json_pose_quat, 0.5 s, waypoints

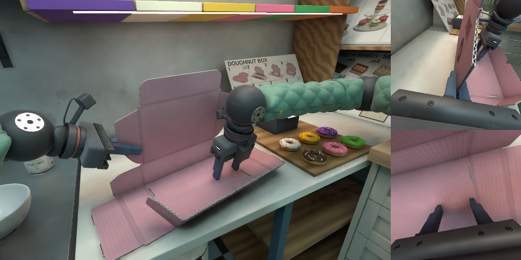R 612 -55 17, 26 2 -96, 6 -100 0, 60. L 694 162 119, 11 -88 -47, -98 -3 -18, 2. Base. Camera 245 259 354, 79 -47 -40, -53 -85 -4
{"right": {"position": [0.612, -0.055, 0.017], "rotation": [0.006, -0.991, -0.030, -0.133], "gripper": 0.060}, "left": {"position": [0.694, 0.162, 0.119], "rotation": [0.298, 0.582, -0.629, 0.420], "gripper": 0.002}, "base": [0.000, 0.000, 0.000]}

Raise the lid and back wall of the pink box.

{"right": {"position": [0.613, -0.056, 0.001], "rotation": [0.002, -0.991, -0.019, -0.130]}, "left": {"position": [0.668, 0.161, 0.115], "rotation": [0.273, 0.563, -0.642, 0.443], "gripper": 0.000}}
